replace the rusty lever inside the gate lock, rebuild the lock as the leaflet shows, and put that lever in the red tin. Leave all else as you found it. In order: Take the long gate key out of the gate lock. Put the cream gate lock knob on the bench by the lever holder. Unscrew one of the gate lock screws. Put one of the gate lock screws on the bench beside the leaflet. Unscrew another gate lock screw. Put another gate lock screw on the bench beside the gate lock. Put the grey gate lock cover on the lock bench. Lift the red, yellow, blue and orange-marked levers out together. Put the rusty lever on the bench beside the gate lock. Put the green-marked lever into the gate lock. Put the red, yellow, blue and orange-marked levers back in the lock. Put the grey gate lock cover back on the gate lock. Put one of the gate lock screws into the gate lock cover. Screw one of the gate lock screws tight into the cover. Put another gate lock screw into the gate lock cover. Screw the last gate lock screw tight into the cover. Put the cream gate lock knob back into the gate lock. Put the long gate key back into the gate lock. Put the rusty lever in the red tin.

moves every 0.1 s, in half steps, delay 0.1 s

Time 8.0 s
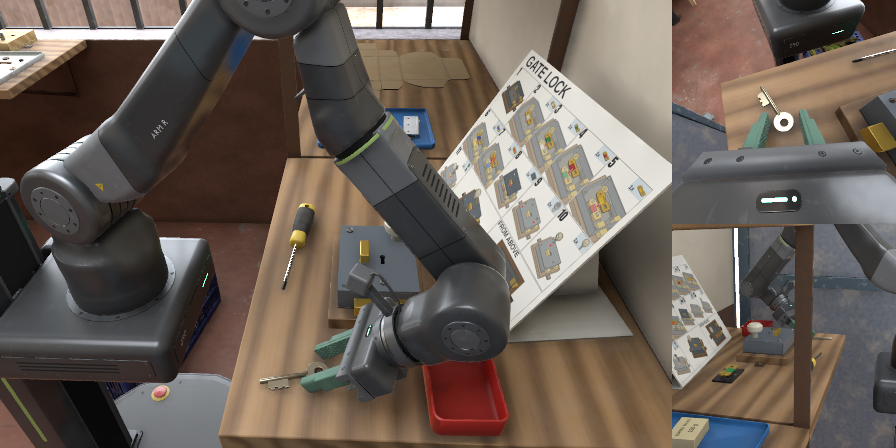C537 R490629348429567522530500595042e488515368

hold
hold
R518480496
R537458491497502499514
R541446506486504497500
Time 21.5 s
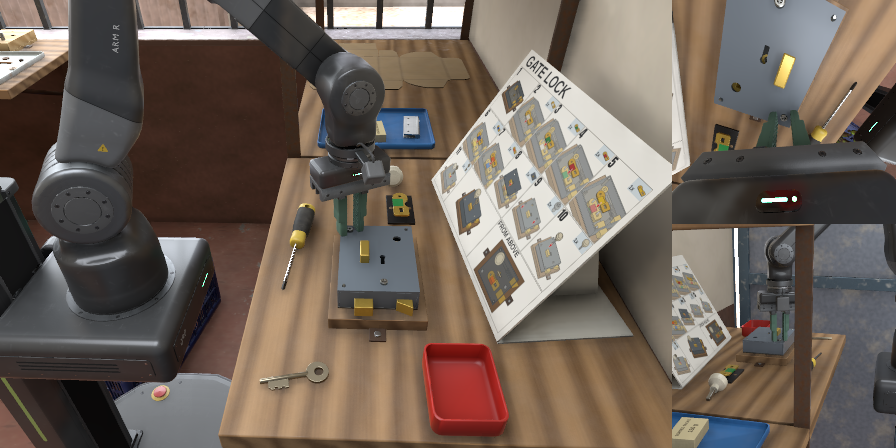C537 R504617405500600500402500481018e446486404

R498500501500618500500
R497500499500618500500
R499500498500616500500
R499500498502616499500
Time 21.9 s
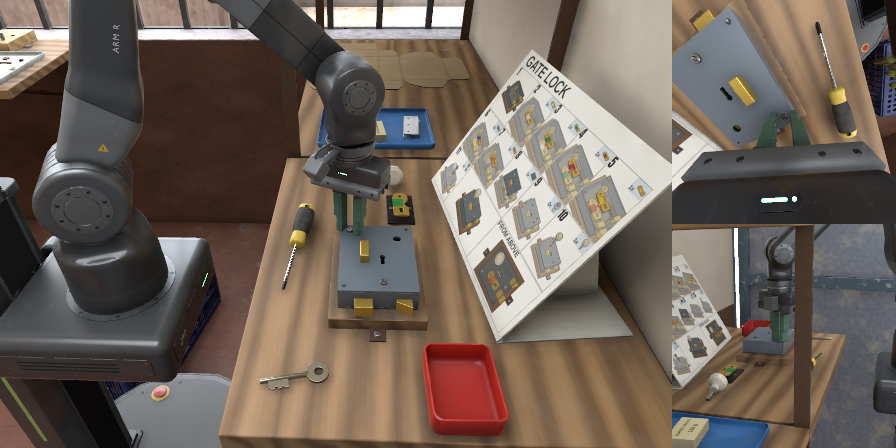C537 R504617405500600500424500565018e446486404

R500498500502618499500
R497498499500618500500
R497500499500618500500
R500500500500616500500
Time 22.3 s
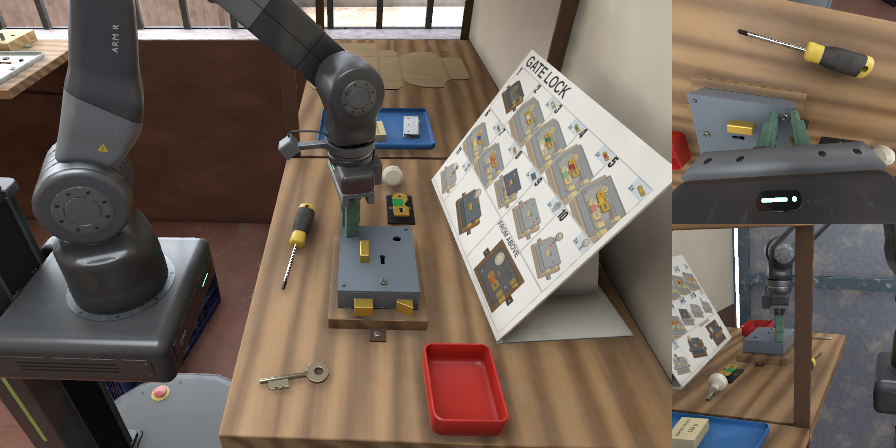C537 R504617405500600500503500600018e446486404

R500498500500616500500
R499498498502618499500
R497500499502618499500
R497500499500616500500
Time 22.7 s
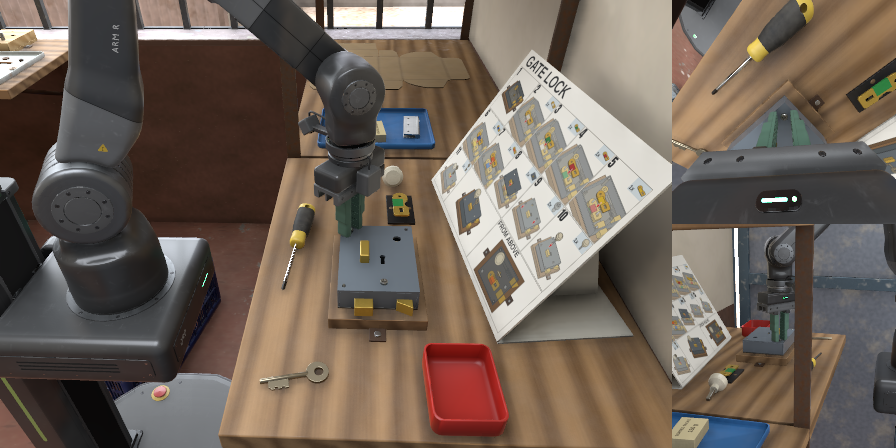C537 R504617405500600500580500560018e446486404

R500500500500616500500
R500500500500618500500
R499498498500618500500
R497498499502616499500
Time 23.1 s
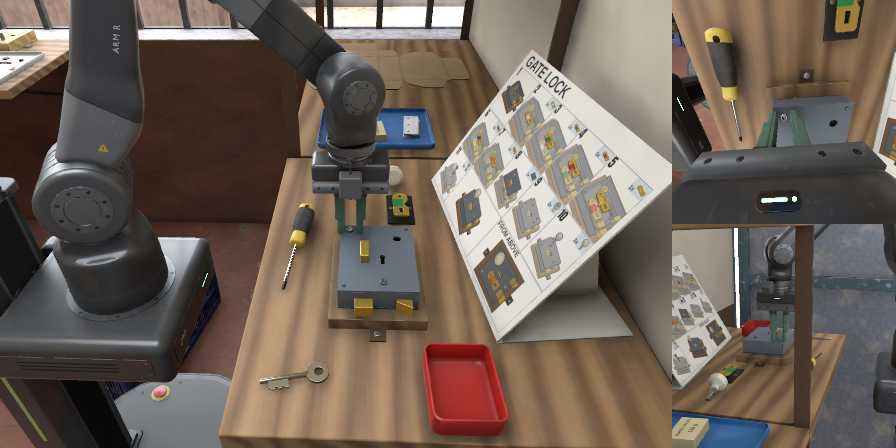C537 R504617405500600500597500475018e446486404

R498500501502616499500
R500500500500610500482
R500498500500572500500
R497498499500530500500
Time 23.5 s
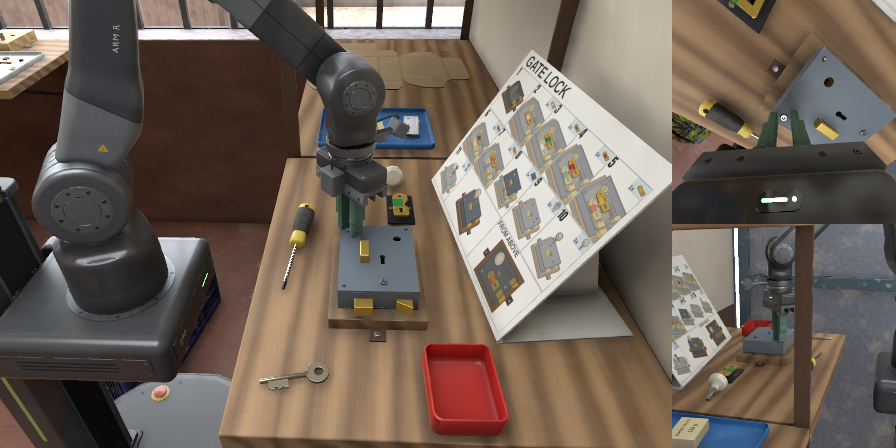C537 R504617405500600500554500416018e446486404

hold
hold
R500500500500500500500
hold
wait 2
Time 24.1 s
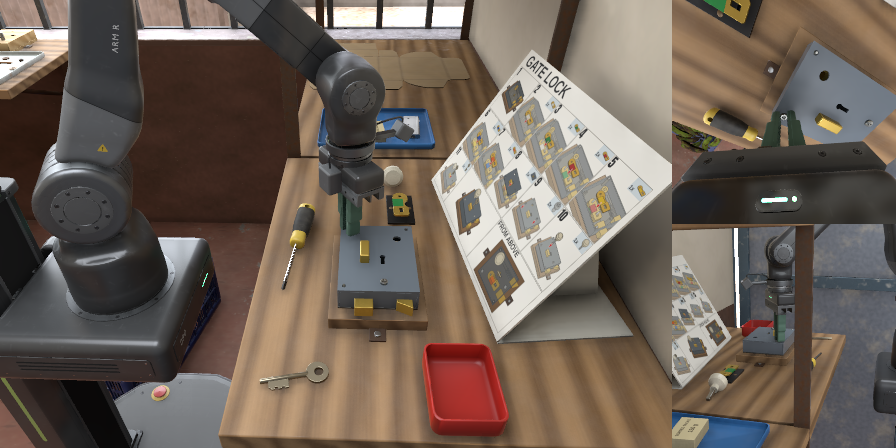C537 R504617405500600500551500414009e446486404

R500500500500450500500
R500500500500400500500
R500500500500384500500
R500500500500384500500
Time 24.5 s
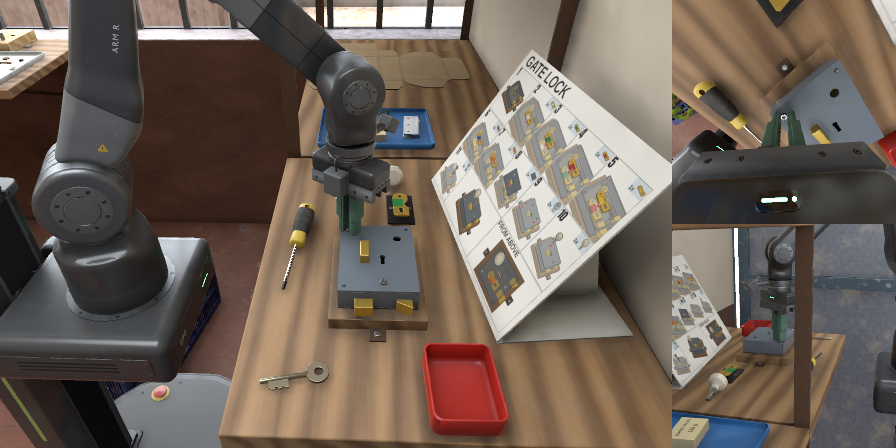C537 R504617405500600500590500457009e446486404

R500500500502384499500
R500500500502382499500
R498500501500382500500
R498500501500384500500
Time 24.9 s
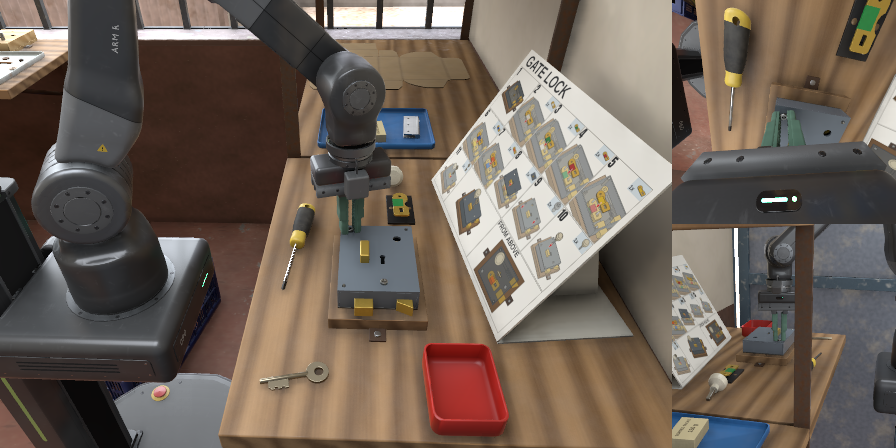C537 R504617405500600500590500544009e446486404

R497500499500384500500
R497500499500382500500
R497500499500382500500
R497500499500382500500
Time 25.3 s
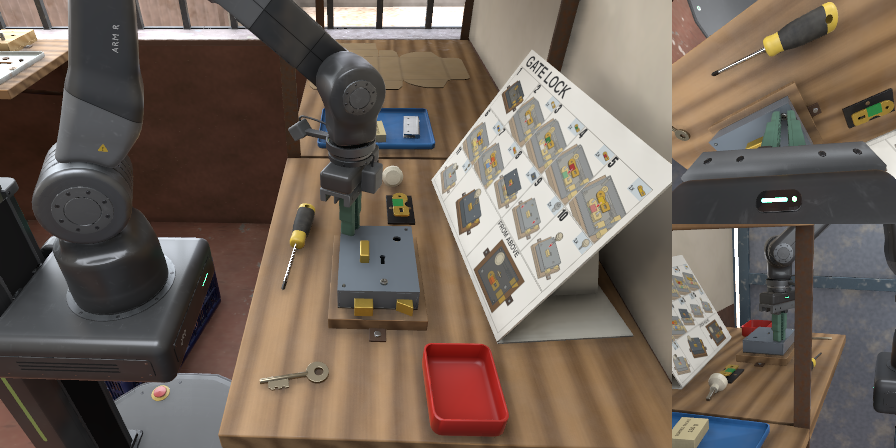C537 R504617405500600500522500598009e446486404

R497500499500382500500
R497500499500384500500
R497500499500384500500
R497500499500382500500
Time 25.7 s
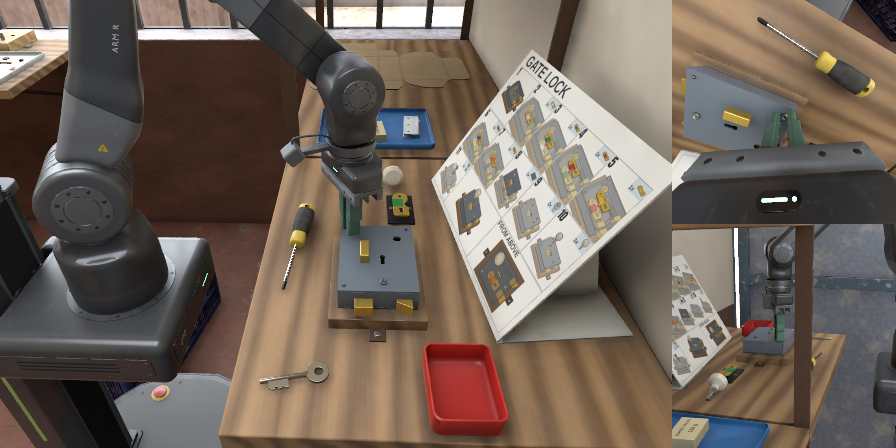C537 R504617405500600501438500578009e446486404

R499500498500382500500
R499500498499382498500
R499500498499382498500
R499500498499382498500
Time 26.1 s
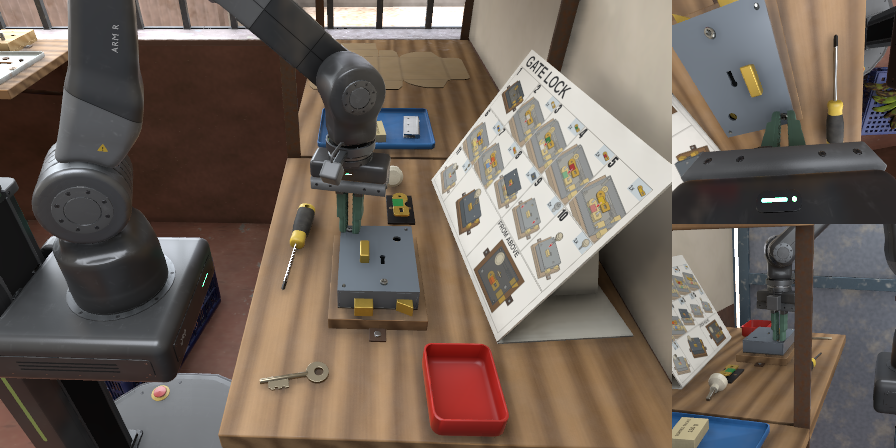C537 R504616405500600500400500500009e446486404

R499500498500384500500
R499500498500384500500
R499500498499382498500
R499500498499382498500
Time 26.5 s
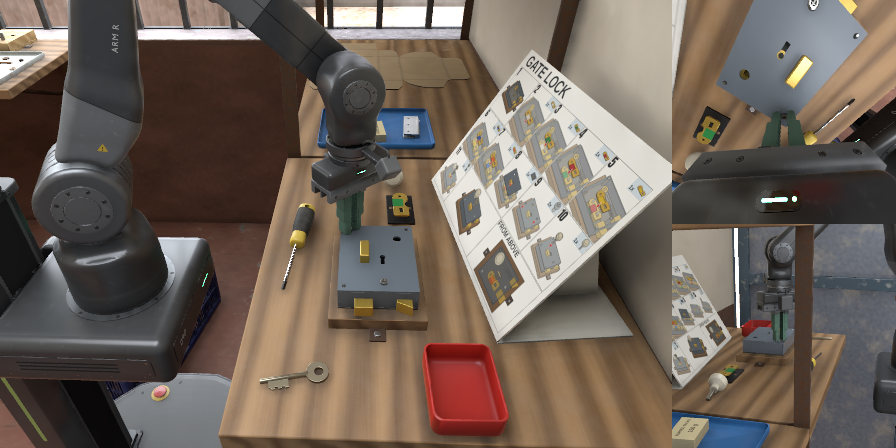C537 R504616405500600500438500422009e446486404

R499500498500382500500
R499500498500390500510
R499500498500428500509
R499500498500470500500
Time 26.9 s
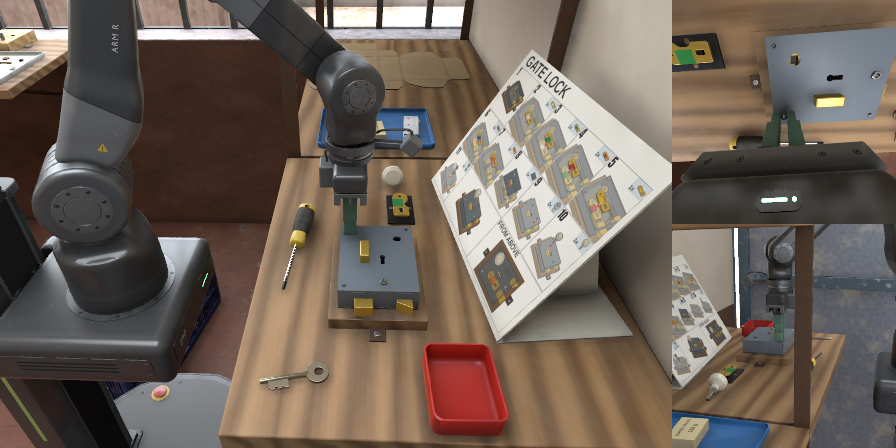C537 R504616405500600500508500400009e446486404

hold
hold
hold
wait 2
R500498500500548500500
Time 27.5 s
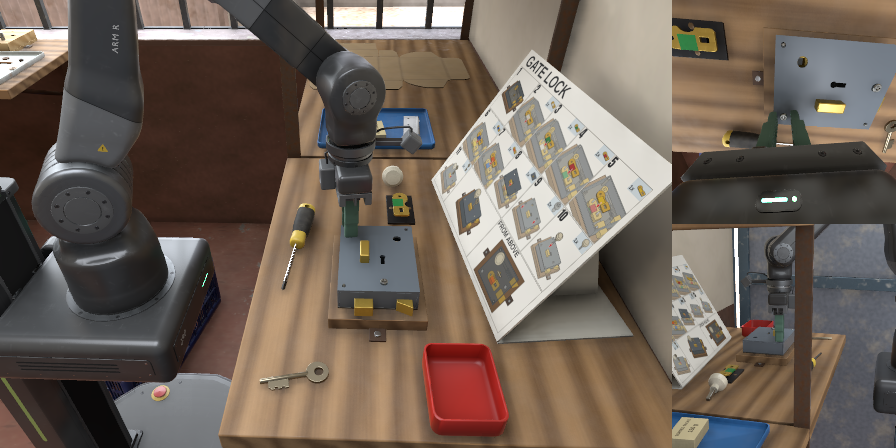C537 R504617405500600500511500401018e446486404

R500498500500598500500
R500500500500616500500
R497500499500618500500
R497500499500618500500
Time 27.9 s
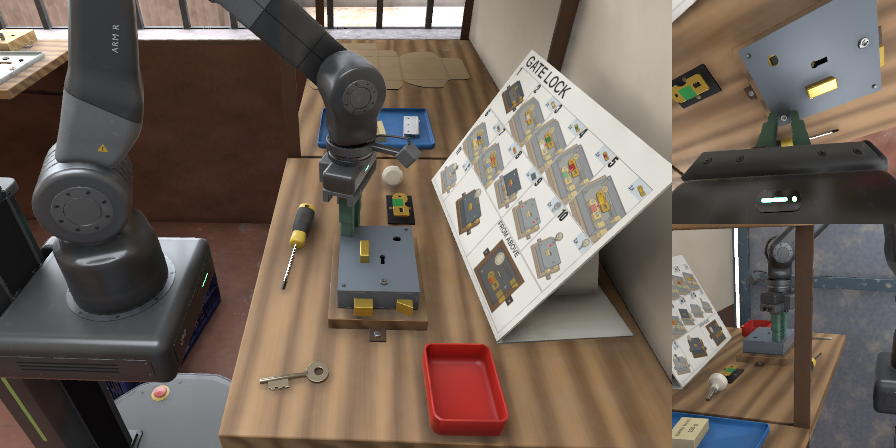C537 R504617405500600500444500417018e446486404

R500498500500616500500
R500498500500616500500
R499500498500616500500
R497500499500616500500
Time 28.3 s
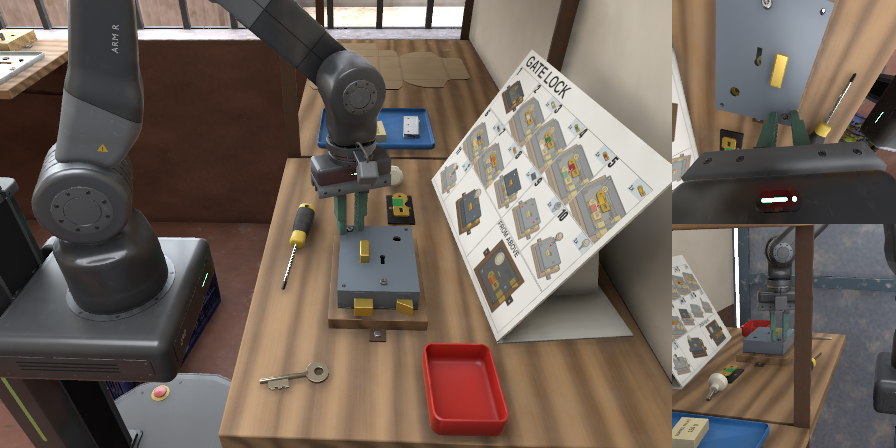C537 R504616405500600500400500492018e446486404

R497500499500618500500
R500498500500618500500
R500498500500616500500
R498500501500616500500
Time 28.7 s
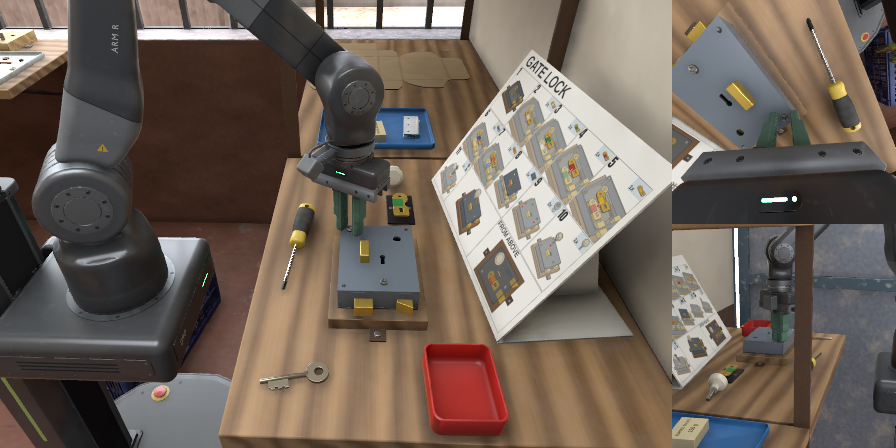C537 R504616405500600500431500573018e446486404

R497500499500618500500
R499500498500618500500
R499498498500616500500
R499498498500616500500
